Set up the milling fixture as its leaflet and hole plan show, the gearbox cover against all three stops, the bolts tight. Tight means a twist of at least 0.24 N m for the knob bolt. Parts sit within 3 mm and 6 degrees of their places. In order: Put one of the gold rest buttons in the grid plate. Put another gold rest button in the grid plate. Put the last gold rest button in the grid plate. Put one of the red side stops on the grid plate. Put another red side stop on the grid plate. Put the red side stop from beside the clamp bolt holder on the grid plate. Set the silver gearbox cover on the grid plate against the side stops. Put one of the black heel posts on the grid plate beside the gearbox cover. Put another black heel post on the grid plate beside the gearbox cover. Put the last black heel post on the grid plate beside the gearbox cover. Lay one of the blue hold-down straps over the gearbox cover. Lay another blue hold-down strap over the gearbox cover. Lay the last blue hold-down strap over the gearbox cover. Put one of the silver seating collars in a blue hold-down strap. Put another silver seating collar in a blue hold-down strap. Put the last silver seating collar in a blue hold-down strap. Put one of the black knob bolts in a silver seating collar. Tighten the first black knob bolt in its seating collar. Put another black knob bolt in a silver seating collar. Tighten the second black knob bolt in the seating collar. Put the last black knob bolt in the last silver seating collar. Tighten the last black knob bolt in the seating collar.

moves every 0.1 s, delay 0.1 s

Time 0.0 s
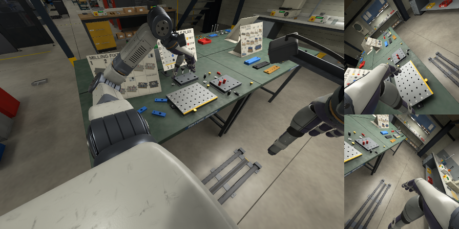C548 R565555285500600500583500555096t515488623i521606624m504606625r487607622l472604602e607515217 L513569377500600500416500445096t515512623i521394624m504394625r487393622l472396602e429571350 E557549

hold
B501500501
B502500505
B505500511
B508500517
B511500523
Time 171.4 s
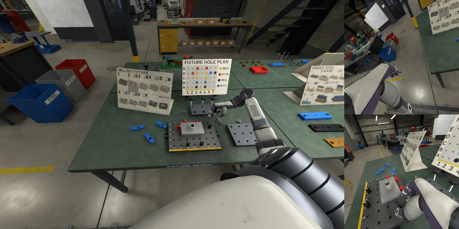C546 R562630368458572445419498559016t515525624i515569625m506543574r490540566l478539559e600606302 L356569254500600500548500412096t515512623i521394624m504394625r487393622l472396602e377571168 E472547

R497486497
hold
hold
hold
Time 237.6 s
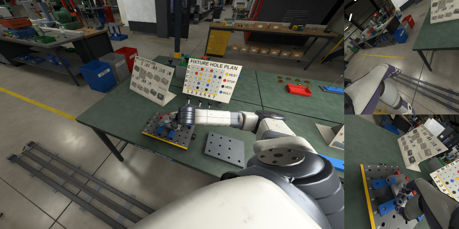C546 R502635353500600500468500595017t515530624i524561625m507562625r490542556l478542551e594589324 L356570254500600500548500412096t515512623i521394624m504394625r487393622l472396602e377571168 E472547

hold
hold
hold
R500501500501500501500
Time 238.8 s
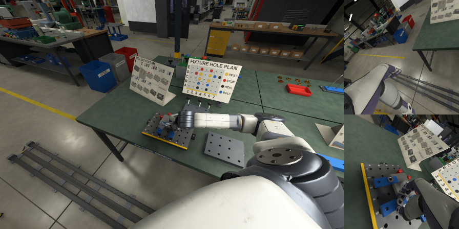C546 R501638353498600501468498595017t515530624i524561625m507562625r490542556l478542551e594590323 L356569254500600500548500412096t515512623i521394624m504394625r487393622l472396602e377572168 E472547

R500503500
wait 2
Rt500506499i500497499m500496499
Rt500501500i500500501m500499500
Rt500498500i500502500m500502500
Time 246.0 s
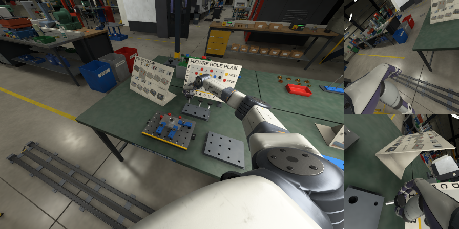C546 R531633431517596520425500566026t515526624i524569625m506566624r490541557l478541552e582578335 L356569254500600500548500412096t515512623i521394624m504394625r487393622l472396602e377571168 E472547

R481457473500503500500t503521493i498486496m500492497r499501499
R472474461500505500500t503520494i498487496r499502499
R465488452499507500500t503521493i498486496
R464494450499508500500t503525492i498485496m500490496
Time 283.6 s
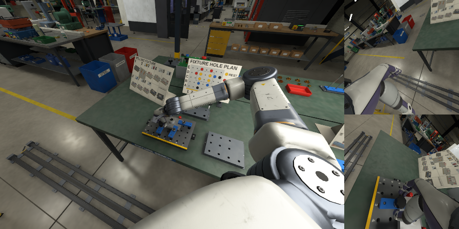C546 R482635360501600499421501561044t515517624i524576625m507577626r491539564l478540557e578551342 L356569254500600500548500412096t515512623i521394624m504394625r487393622l472396602e377572168 E472547

R500500501500467500500
R500499502500471501500
R500499503500474501500e497498501
R500500502500476500500e503515500
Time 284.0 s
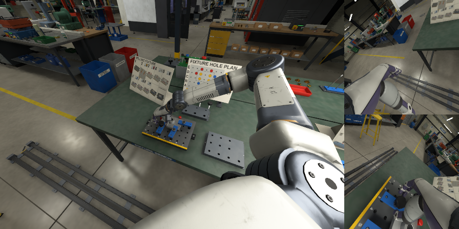C546 R483634360500600500403500524044t515517624i524576625m507577626r490540566l479539559e576545342 L356570254500600500548500412096t515512623i521394624m504394625r487393622l472396602e377572168 E472547

R500501500500476500500e507527499
R500501500500472500500
R500500500500466500500
R500500500500460500500
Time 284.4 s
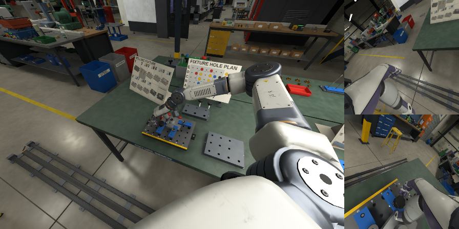C546 R482634361501600500400501490044t515517624i524576625m507577626r490540566l479539560e576555342 L356569254500600500548500412096t515512623i521394624m504394625r487393622l472396602e377572168 E472547

R499500499500453500500
R499500500500447500500e463515509
R499500500500443500500
R500500500500441500500e447506509
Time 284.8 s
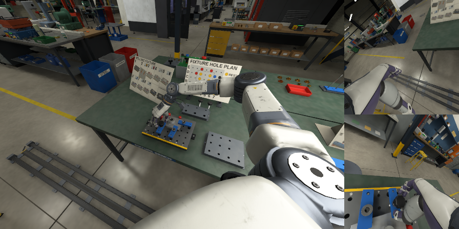C546 R482634361501600500419501441044t515517624i524576625m507577626r490540566l479539560e569561344 L356569254500600500548500412096t515512623i521394624m504394625r487393622l472396602e377572168 E472547

R500501499500440500500
R500500500500440499500e441500504
R500500501500440499500
R500499501501440499500e448494499
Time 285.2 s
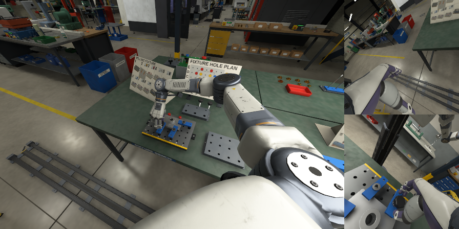C546 R482634360499600500493499400044t515517624i524576625m507577626r490540566l479539560e544563346 L356569254500600500548500412096t515512623i521394624m504394625r487393622l472396602e377572168 E472547

R500500501501454499500
R500500501501475499500
hold
hold
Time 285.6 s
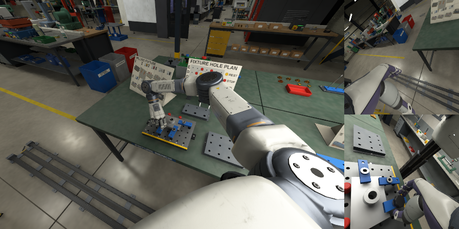C546 R482634360499600499543500410044t515517624i524576625m507577626r490540566l479539560e535562345 L356569254500600500548500412096t515512623i521394624m504394625r487393622l472396602e377572169 E472547

R501500501501500499500
Rt500507500i500493500m500492500
Rt500504500i500498500m500497500
Rt501516497i499492499m499492498r500500498l500501498
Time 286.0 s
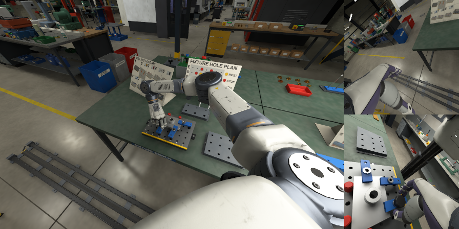C546 R482634360500600500543500410042t515518624i524575625m507575626r490540566l479539560e535562345 L356569254500600500548500412096t515512623i521394624m504394625r487393622l472396602e377572168 E472547

Rt500504500i500495500m500494500r501500500l500501500
Rt500499500m500495500l500500501
Rt500502500i500499500m500499500r500500501l500500501
Rt502518496i499493498m500494497r499500498l500500498
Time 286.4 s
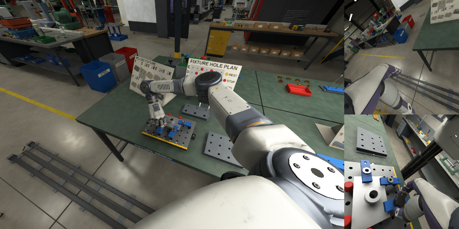C546 R482634360500600500543500410031t515524624i524570626m506569626r491540566l479540559e535561345 L356569254500600500548500412096t515512623i521394624m504394625r487393622l472396602e377572168 E472547

Rt503532489i498487496m499488494r500500497l501500497
R500500500500505500500t504535487i498484495m499485494r500500497l501500497
R500500500500523500500t504535486i498482494m499483493r500500497l501501498
R500500499500543500500r500500497l501500498e532503502
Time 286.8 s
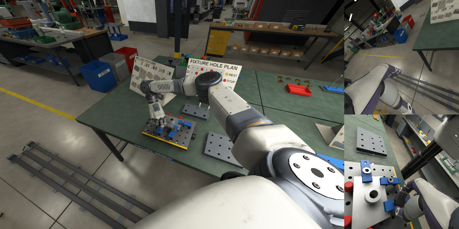C546 R483634360500600500542500409027t515527624i523569625m506568625r490540563l479539557e535562345 L356569254500600500548500412096t515512623i521394624m504394625r487393622l472396602e377572168 E472547

R500500499500555500500t504534486l500500498
R500500499500557501500r500500497l500500498e552500500
R500500499500558501500t504532487i498483495m500485494l500500498
R500500499500558501500t504531489i498484496m500486495r500501497l500501498e557496494
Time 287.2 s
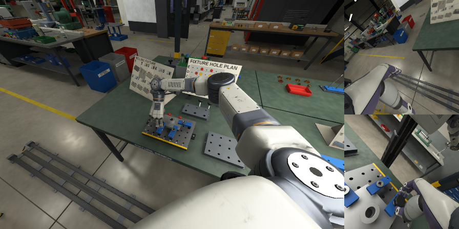C546 R482634361501600501471501404027t515526624i524568625m506568625r490540560l479540554e554562346 L356569254500600500548500412096t515512623i521394624m504394625r487393622l472396602e377572168 E472547

R500500499500558501500t503529489i498485496l500501498
R500500499500557501500t503528490i498486496m500487495l500501498e550487490
R499500499500553501500t503525492i498488497m500488496r499501499
R499500499500548500500t503523493i498489497m500490497l500501499
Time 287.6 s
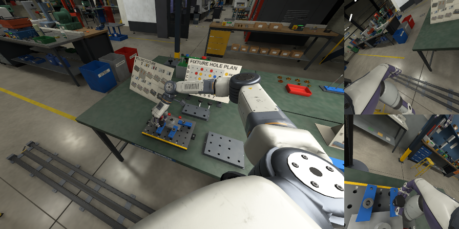C546 R483634361501600500418501443027t515526624i524568625m506568625r490541557l478541552e569560344 L356569254500600500548500412096t515512623i521394624m504394625r487393622l472396602e377572168 E472547

R499500499500542500500t503521494m500491497r499501499e518477495
R499500499500534501500t503520494i498490498r500501499e507472497
R499500499501529501500i498491498r500502499
R499500499501526500500t504524492i498490497m500490496e498478500
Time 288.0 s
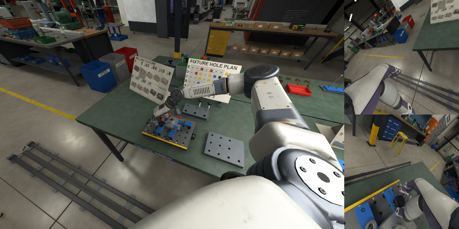C546 R483634361501600500400501496028t515525624i524568625m506568625r490542556l478542551e577552342 L356569254500600500548500412096t515512623i521394624m504394625r487393622l472396602e377572168 E472547

R499500499500526500500t504526491i498488496m500489496e501491499
R499501499500527500500t504528490i498487496m499488495
R499500499500528500500t505531489i498486496m499487495
R498500499501529500500t505532488i498485496m499486495
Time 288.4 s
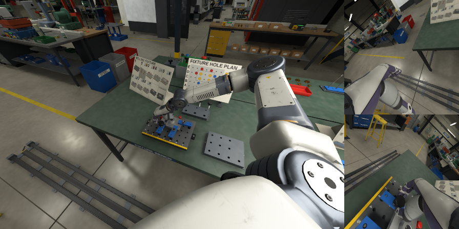C546 R483634360500600499406500535027t514526624i523568625m506567625r490543556l478542551e578548341 L356569254500600500548500412096t515512623i521394624m504394625r487393622l472396602e377571168 E472547

R498500500501531499500
R498500500501540499500
R498500500500550499500t505530489e479519507
R498500500501557500500t505529490i499486496m501487495
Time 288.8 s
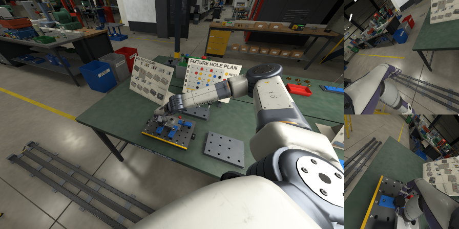C546 R483634360500600499425501567027t515526624i523568625m505567625r490543556l478542551e578553342 L356569254500600500548500412096t515512623i521394624m504394625r487393622l472396602e376571168 E472547

R498500501501558500500t505527491i499487497m501488496e457515511
R498500500501558499500t505526491i499488496m500489496
R498500501501558499500t504524492i498489497m500490496e449513509
R498500501500558499500t504522493i498490497m500491497
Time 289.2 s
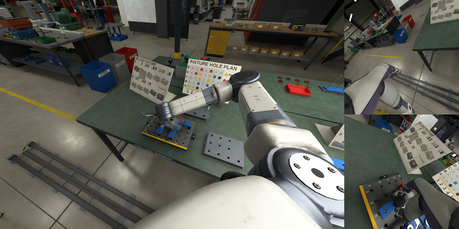C546 R483635361499600499500501600027t515526624i524568625m506567625r490543556l478542551e560562346 L356570254500600500548500412096t515512623i521394624m504394625r487393622l472396602e377572169 E472547

R498500501500553499500m500491497
R498500500500535498500t505525492m500490497
Rt505526491i498488497m499489496
Rt506527491m500488496
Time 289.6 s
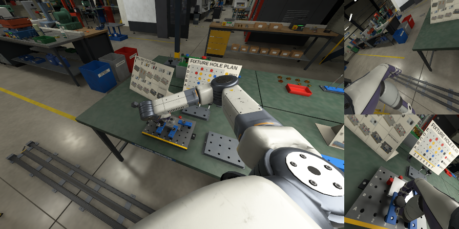C546 R483634360499600500556501583027t514526624i524568625m506568625r490543556l478542551e549566346 L356569254500600500548500412096t515512623i521394624m504394625r487393622l472396602e377571168 E472547

Rt506528490i498486496m500487495
Rt505528490
Rt502514496i499493498m500494498
Rt499500500i500501500m499500500
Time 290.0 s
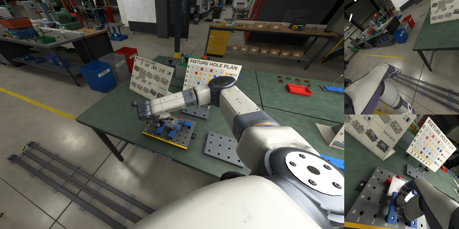C546 R483634360500600500556500583027t515526624i523569625m506568625r490543556l478542551e548566346 L356569254500600500548500412096t515512623i521394624m504394625r487393622l472396602e377571169 E472547

R498501502500486500500t499497500i500502500m499502500e509492501
R498501502500464500500t500496500i500504500m500504500
R500500501500445500500t501492500i500508500m500508500r500498502l500499502
R501500499500438500500t501493500i500506500m501508500r500499504l501498503e551482495
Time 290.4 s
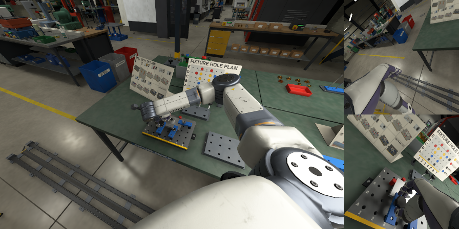C546 R482634361500600500531501595034t515522624i524572625m506571625r490543556l478542551e552563346 L356569254500600500548500412096t515512623i521394624m504394625r487393622l472396602e377571168 E472547

R502499499500437500500t500496500i500503500m500504500r500498507l501498506
R501500500500437500500l500499503e550483489
R501500500500440500500m500499500r500500504
R500500500500445501500r500500502l500500502e528479492
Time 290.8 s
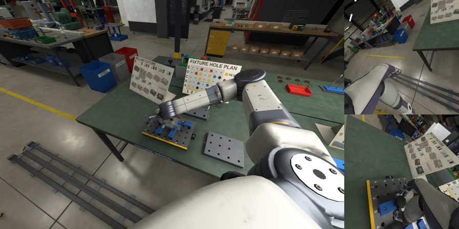C546 R482635360501600499452501588045t515517624i524576625m506577625r490541563l478540556e570558344 L356569254500600500548500412096t515512623i521394624m504394625r487393622l472396602e377572168 E472547

R500500500500451501500r500500502e513473495 Le500501500
R500499501500460501500
R500499502500469501500r500500502l500500502
R500499501500474501500r500499501
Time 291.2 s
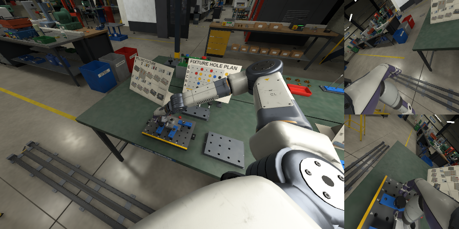C546 R482635360501600499411501545044t515517624i524576625m506577625r490541565l478540558e577549342 L356570254500600500548500412096t515512623i521394624m504394625r487393622l472396602e377572168 E472547

R500500502500476500500l501500501
R500500502501476500500e498504501
R500500501500474500500e507523499
R501501500500471500500l500499500e510537498 Le500501500
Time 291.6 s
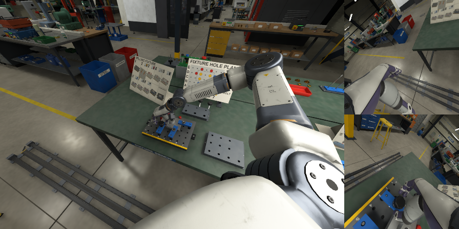C546 R482635361501600500401501514044t515517624i524576625m506577625r490540566l479540559e575544342 L356570254500600500548500412096t515512623i521394624m504394625r487393622l472396602e377572169 E472547

R500500500500469500500e505538498
R500500500500468500500e498537499
R500500500500459500500
R500500500499447500500
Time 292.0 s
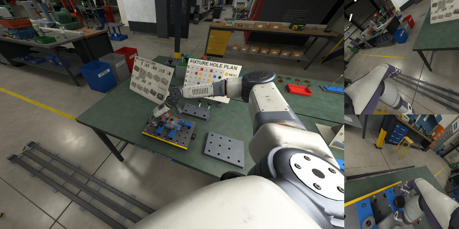C546 R482635361501600500403501474044t515517624i524576625m506577625r490540566l479539559e577558342 L356569254500600500548500412096t515512623i521394624m504394625r487393622l472396602e377572169 E472547

R499500500499439500500
R499500500499438500500
R499500500500438500500e440504509
R499500500500437500500
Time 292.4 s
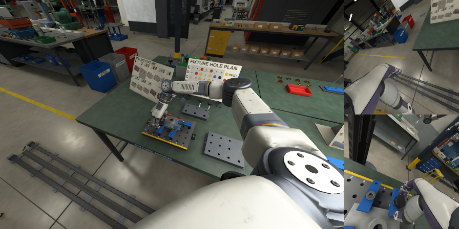C546 R483635360500600500449500414044t515517624i524576625m506577625r490540566l478539559e562566344 L356570254500600500548500412096t515512623i521394624m504394625r487393622l472396602e377572168 E472547

R499500500501437499500e441492502
R500500500501439499500
R500499501501458499500
R500500501501480499500
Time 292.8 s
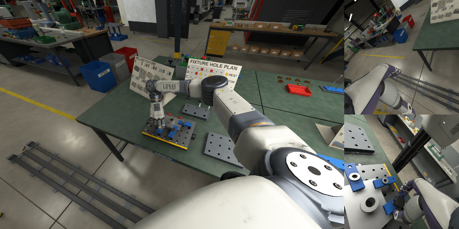C546 R482635360499600499531499405044t515517624i524576625m506577625r490540566l478539559e538565345 L356570254500600500548500412096t515512623i521394624m504394625r487393622l472396602e377572169 E472547

hold
R502500501
hold
Rt500510500i500489500m500489500
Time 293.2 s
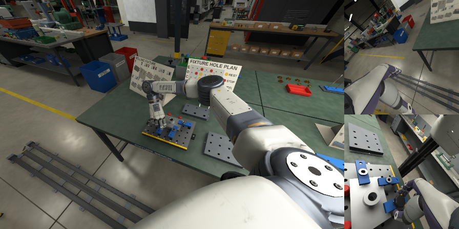C546 R482635360499600500535500406044t515517624i524576625m506577625r490540566l478539559e537565345 L356569254500600500548500412096t515512623i521394624m504394625r487393622l472396602e377572169 E472547

Rt500507500i500497500m500497500
Rt500502500i500497500m500497500
Rt500499500i500499500m500498500
Rt501513497i499491498m500491497r500501499l500501499
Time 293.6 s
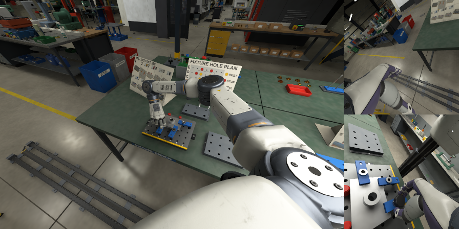C546 R482635360500600500535500406034t515522624i524572625m506572625r490540566l478539559e537565345 L356570254500600500548500412096t515512623i521394624m504394625r487393622l472396602e377572169 E472547

Rt503528492i498484496m500485495r500500497l501500497
Rt503534487i498481494m499483493l501501497
Rr500500497
R500500500500509500500t503533487i498481494m499483493r500500497l501501498e505498501
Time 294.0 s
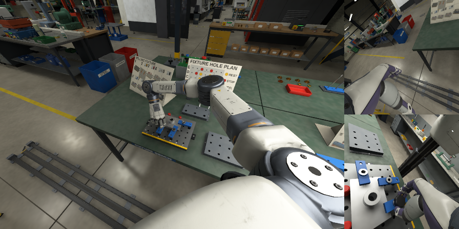C546 R483635360500600500535500406027t515526624i524568625m506567624r490540563l479539556e537565345 L356570254500600500548500412096t515512623i521394624m504394625r487393622l472396602e377572169 E472547

R500500500500529500500l500500498
R500500500500547500500r500500497l500500498e536501502
R500500500500556500500t504532488m500484494l500500498
R500500500500558500500t503531489i497483495m500485495r500501497l500501498
